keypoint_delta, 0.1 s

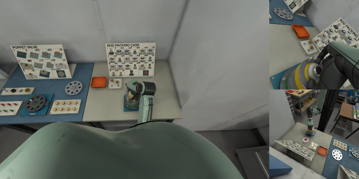R -17 728 418, -1 100 2, -52 -2 85, 31, tips 22 22 130, 22 90 131, 8 54 75, -14 52 67. Base. Head 34 58. Camera 878, 0 85 53, 100 0 0

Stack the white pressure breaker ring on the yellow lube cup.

R500500500504500494496500506t501492509i499505508m500499503r500499503 B500500500 E499500
